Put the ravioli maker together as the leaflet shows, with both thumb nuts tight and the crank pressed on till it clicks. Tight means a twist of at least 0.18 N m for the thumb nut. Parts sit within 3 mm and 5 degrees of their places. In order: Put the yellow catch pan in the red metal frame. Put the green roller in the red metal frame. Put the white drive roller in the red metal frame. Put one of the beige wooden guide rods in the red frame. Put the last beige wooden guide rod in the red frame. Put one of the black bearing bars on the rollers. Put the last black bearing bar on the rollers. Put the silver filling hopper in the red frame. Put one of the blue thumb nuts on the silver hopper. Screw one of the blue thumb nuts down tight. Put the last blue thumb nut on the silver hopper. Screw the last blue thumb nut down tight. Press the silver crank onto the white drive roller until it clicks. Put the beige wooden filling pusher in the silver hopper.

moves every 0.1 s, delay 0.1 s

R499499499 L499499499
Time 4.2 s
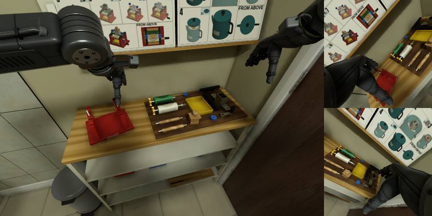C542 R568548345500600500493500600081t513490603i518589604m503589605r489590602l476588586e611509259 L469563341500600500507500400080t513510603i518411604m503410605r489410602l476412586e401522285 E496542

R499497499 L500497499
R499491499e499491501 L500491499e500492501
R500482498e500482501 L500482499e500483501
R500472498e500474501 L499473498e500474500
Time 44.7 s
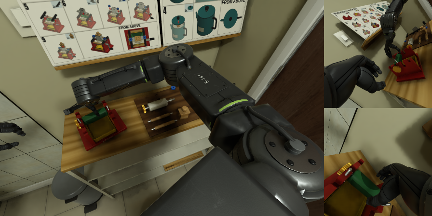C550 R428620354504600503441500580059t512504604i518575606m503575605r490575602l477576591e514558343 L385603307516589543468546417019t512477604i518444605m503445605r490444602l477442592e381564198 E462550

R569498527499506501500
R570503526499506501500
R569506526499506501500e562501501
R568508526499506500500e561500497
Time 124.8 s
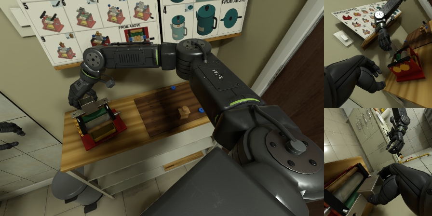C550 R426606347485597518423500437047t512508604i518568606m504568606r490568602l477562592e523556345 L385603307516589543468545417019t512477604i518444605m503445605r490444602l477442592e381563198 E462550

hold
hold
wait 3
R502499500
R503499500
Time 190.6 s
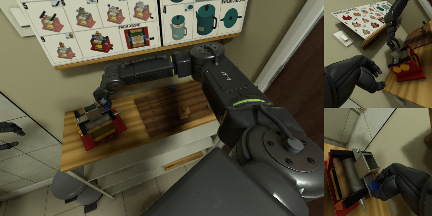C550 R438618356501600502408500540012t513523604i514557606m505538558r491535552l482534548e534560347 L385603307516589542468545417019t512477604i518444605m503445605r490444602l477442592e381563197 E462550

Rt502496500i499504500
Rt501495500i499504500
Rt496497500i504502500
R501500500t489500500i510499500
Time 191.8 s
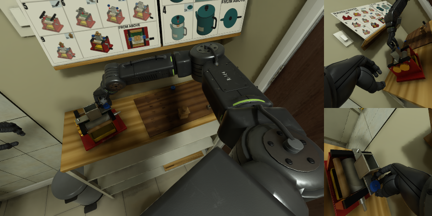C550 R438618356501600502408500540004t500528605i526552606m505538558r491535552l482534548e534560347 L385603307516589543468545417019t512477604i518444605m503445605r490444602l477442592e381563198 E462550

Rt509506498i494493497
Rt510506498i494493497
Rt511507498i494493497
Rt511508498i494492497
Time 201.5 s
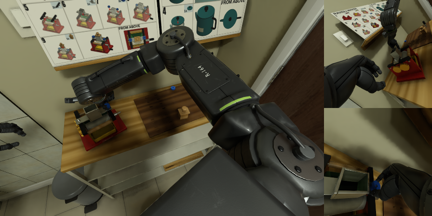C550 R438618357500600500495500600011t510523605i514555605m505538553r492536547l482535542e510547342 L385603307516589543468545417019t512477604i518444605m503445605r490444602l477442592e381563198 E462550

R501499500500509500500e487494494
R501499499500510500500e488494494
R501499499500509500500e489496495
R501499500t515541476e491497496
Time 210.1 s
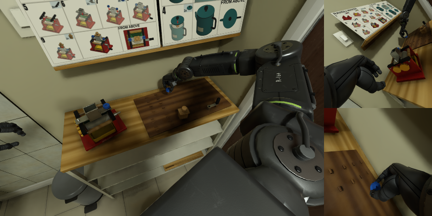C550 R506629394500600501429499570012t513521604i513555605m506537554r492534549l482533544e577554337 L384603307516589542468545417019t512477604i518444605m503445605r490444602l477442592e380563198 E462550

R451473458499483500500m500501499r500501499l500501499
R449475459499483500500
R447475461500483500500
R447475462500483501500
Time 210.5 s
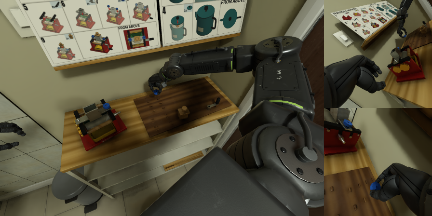C550 R489620380501600501417500555013t513521604i513555605m506538553r492535548l482534543e575552339 L384604307516589542468545417019t512477604i518444605m503445605r490444602l477442592e380563198 E462550

R447475464500483501500r499501499l500501500
R446475464499482500500t501511497i502489497e465488513
R446477465499482500500t500510498i501491498e459487513
R445479466499482500500t500505499i500495499e455487512
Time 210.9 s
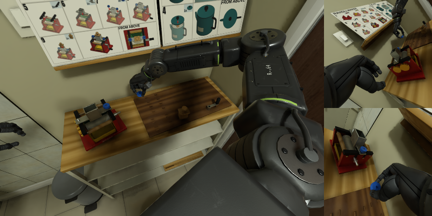C550 R471612368500600501407500537013t513521604i513555605m506538553r491536547l482535543e565549343 L384604307516589542468545417019t512477604i518444605m503445605r490444602l477442592e380563198 E462550

R444482467500483500500t500506499i500494499m500499501r500500501l500499501e452490510
R443483468500483501500t500505499e449493508
R442484468500482501500m500499502e447495505
R442485468500482501500t500507499i501492498m500500501r500500501e445498503
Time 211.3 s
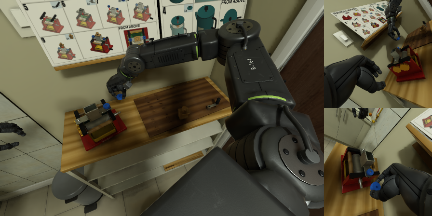C550 R452606357501600501401501517013t513521604i512556606m506537554r491536548l481534544e550545346 L385604307516589542468545417019t512477604i518444605m503445605r490444602l477442592e381563198 E462550

R441487468500482501500t501509498i502491497e442499499
R440490468500482501500t501510498i502490497m500501499r500500499
R440495469500482501500t501512497i502489497r500501499l500501499
R441499471500482501500t501513496i501488496
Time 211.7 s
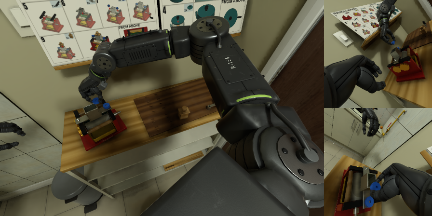C550 R432602347501600500400501496013t513521605i513555605m506538554r491535548l481534544e530544346 L385603307516589542468545417019t512477604i518444605m503445605r490444602l477442592e381563198 E462550

R449511475500484500500t501514496m500500499
R459522480500487501500i502487496r500500499
R475529487500492501500t501513497e468522489
R488529494
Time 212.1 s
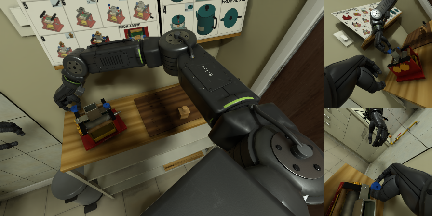C550 R414606339501600500403501477012t513522604i513555605m506538553r491536547l481535543e512550342 L385603307516589542468545417019t512477604i518444605m503445605r490444602l477442592e381563198 E462550

R498521499
R502513500
R502505500t501508498i501491498
Rt500505499i500495499
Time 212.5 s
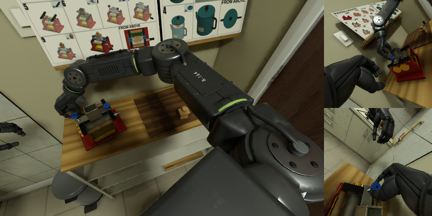C550 R412613338500600500403500476012t513522604i513555605m506538553r491536547l481535543e507555340 L385604307516589543468545417019t512477604i518444605m503445605r490444602l477442592e381563198 E462550

Rm500500501r500500501l501499501
Rm500500502r500499502
hold
hold
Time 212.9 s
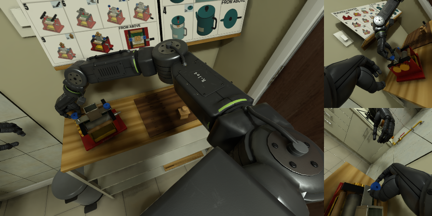C550 R412614338500600500403500476013t513521604i512555605m506538554r492535549l482534544e507555340 L385604307516589543468546417019t512477604i518444605m503445605r490444602l477442592e381563198 E462550

hold
hold
R503499500
hold
R503499500
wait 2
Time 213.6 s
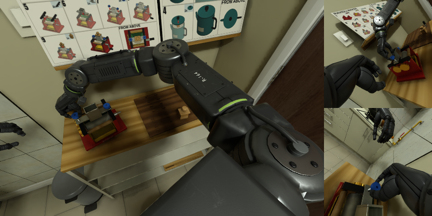C550 R413613338500600500403500476013t513521604i512555605m506538554r492535549l482534544e508555341 L385604307516589543468545417019t512477604i518444605m503445605r490444602l477442592e381563198 E462550

hold
R502500499
R503502498501499500500
R504504497
R504505497
R503506498
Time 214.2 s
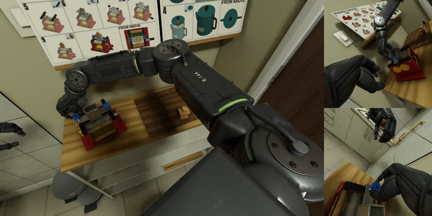C550 R413614337500600501403500475013t513521604i512555605m506538554r492535549l482534544e508555341 L385604307516589543468545417019t512477604i518444605m503445605r490444602l477442592e381563198 E462550

R502506499
R501507499i501493498m500500501l500500501
R501507499
hold
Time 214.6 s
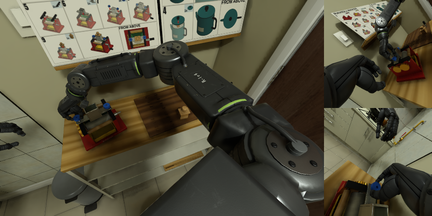C550 R413617337500600501403500475013t513521604i513555605m506537555r491535549l482534545e508557341 L385604307516589543468545417019t512477604i518444605m503445605r490444602l477442592e381563198 E462550

R502502500i501494499
R502501500
hold
Rt501507499i501492498
Rt501508498i501491497m500500499l500500499
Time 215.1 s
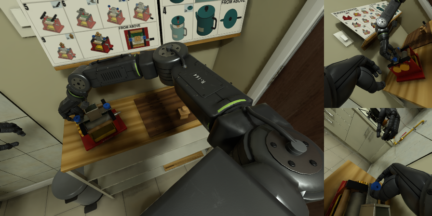C550 R413618337500600501403500475012t513521604i513555605m506538555r491535549l482534544e508557341 L385604307516589543468546417019t512477604i518444605m503445605r490444602l477442592e381563198 E462550

Rt500509498i501491498m500500501l500500501
Rt500499500i500501500m500500502r500500501
Rt499495500i500505500r500500502l500500502
Rt496496500i504504500m500500502r500500503
Rt490499500i509501500m500500502l501500502
Rt486504500i513496500m500500502
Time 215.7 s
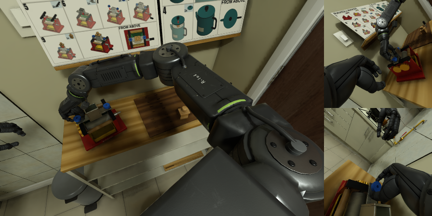C550 R413618337500600501403500475018t510518604i515559605m506537557r491535551l481534546e508557341 L385604307516589542468545417019t512477604i518444605m503445605r490444602l477442592e381563198 E462550

Rt487507500i512494500m500500502r500499501
Rt494508500i506493500r500499501l500500501
Rt503510500i499491499m500500501
Rt508511499i494489498m500500501r500500501
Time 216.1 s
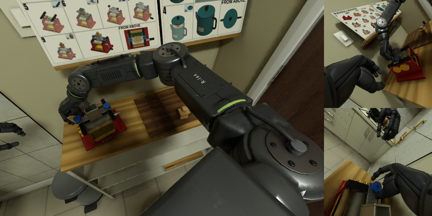C550 R413618337500600501403500475009t497524605i528552605m506537560r492534553l482534548e508557341 L385604307516589543468546417019t512477604i518444605m503445605r490444602l477442592e381563198 E462550

Rt510509500i494491498
Rt509507499l500499501
Rt509507499i495495498
Rt510507499
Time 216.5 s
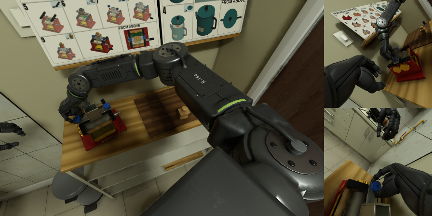C550 R413618337500600501403500475005t500525605i524548605m506537560r492534554l482534549e508557341 L385604307516589542468545417019t512477604i518444605m503445605r490444602l477442592e381563198 E462550

Rt511508498i494495497m500500501
Rt511509498i494495497r500500501
Rt511510497i494494497
Rt511511497i495493497
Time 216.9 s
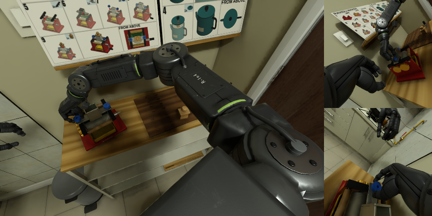C550 R413618337500600501403500475011t506521605i518553605m506537561r492534554l482533549e508557341 L385604307516589543468545417019t512477604i518444605m503445605r490444602l477442592e381563198 E462550

hold
Rt504500499i497502500
Rt502497499i498503500
Rt501495500i498505500
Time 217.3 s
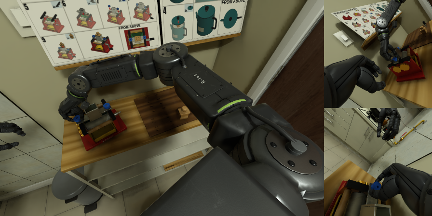C550 R413618337500600501403500475014t514520604i513556605m506537561r492534555l482533549e508557341 L385604307516589543468546417019t512477604i518444605m503445605r490444602l477442592e381563198 E462550

Rt498496500i500504500
Rt492498500i507502500
Rt486503500i513497500
Rt484507500i514493500
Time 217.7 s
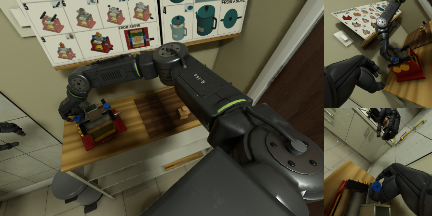C550 R413618337500600501403500475018t507517604i519559606m506537561r492534555l482533549e508557341 L385604307516589543468545417019t512477604i518444605m503445605r490444602l477442592e381563198 E462550

Rt490508500i509492500
Rt499509500i502492499
Rt506511500i495490498
Rt509512499i493489497
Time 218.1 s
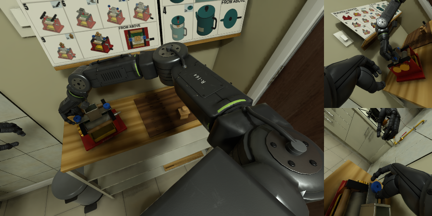C550 R413618337500600501403500475005t498525605i526549605m506537561r492534555l482533549e508557341 L385604307516589543468545417019t512477604i518444605m503445605r490444602l477442592e381563198 E462550

Rt509508499i495494498
Rt510507499
Rt510507499i495495498
Rt511507499i494495498
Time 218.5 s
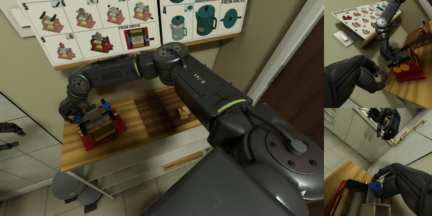C550 R413618337500600501403500475006t500524604i524549605m506537561r492534555l482533549e508557341 L385604307516589542468545417019t512477604i518444605m503445605r490444602l477442592e381563198 E462550

Rt512508498i494495497
Rt512509498i494494497
Rt511510497i494493497
Rt510511497
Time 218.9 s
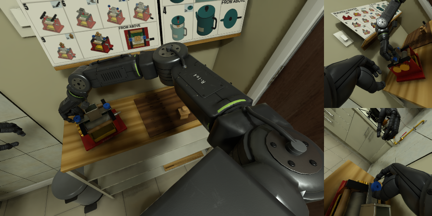C550 R413618337500600501403500475012t507521605i517554605m506537561r492534555l482533549e508557341 L385604307516589543468545417019t512477604i518444605m503445605r490444602l477442592e381563198 E462550

hold
Rt503499499i499502500
Rt502496500i499505501
Rt500495500i499505500
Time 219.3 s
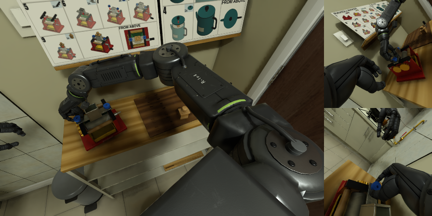C550 R413618337500600501403500475014t514520604i513556605m506537561r492534555l482533549e508557341 L385604307516589543468545417019t512477604i518444605m503445605r490444602l477442592e381563198 E462550

Rt495497500i504503500
Rt488501500i510499500
Rt484505500i514494500
Rt487507500i512493500
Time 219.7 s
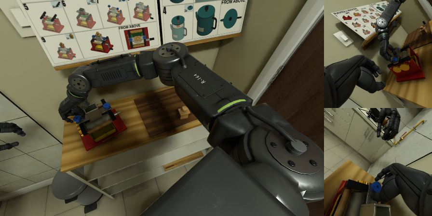C550 R413618337500600501403500475018t506518604i520559606m506537561r492534555l482533549e508557341 L385604307516589543468545417019t512477604i518444605m503445605r490444602l477442592e381563198 E462550

Rt495509500i505492499
Rt504510499i498490498
Rt508512499i493489497
Rt510508500i494492498
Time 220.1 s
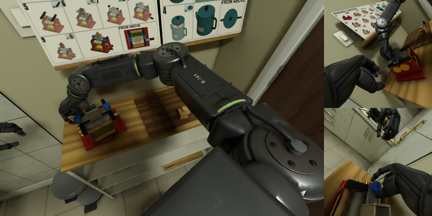C550 R413618337500600501403500475004t499525604i525548605m506537561r492534555l482533549e508557341 L385604307516589542468545417019t512477604i518444605m503445605r490444602l477442592e381563198 E462550

hold
Rt510507499i496495498
Rt510507499i495495498
Rt511508498i494496498
